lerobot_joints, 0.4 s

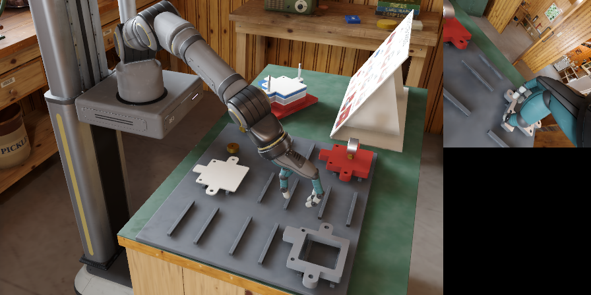R joints 45 58 20 54 9 40 -44, 601 -305 91, 0 0 -100, 100 -1 0, 34, tips 13 16 104, 18 62 105, 3 63 105. Torso joints 579. Base. Camera 715 -993 657, -32 77 -55, 93 37 -1
{"j1.pos": 45.5, "j2.pos": 57.7, "j3.pos": 19.5, "j4.pos": 54.2, "j5.pos": 8.6, "j6.pos": 40.1, "j7.pos": -43.8, "grip.pos": 42, "thumb_x.pos": 12.9, "thumb_y.pos": 16.1, "thumb_z.pos": 104.4, "index_x.pos": 17.5, "index_y.pos": 62.4, "index_z.pos": 104.8, "middle_x.pos": 3.1, "middle_y.pos": 62.7, "middle_z.pos": 105.1, "t1.pos": 579.2, "forward.pos": 0.0, "left.pos": 0.0, "turn_left.pos": 0.0}

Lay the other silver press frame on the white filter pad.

{"j1.pos": 45.4, "j2.pos": 57.3, "j3.pos": 19.5, "j4.pos": 54.8, "j5.pos": 8.6, "j6.pos": 39.8, "j7.pos": -43.6, "grip.pos": 42, "thumb_x.pos": 13.0, "thumb_y.pos": 15.9, "thumb_z.pos": 104.4, "index_x.pos": 17.6, "index_y.pos": 61.7, "index_z.pos": 104.9, "middle_x.pos": 3.1, "middle_y.pos": 62.6, "middle_z.pos": 105.1, "t1.pos": 579.2, "forward.pos": -0.1, "left.pos": -60.2, "turn_left.pos": 0.2}
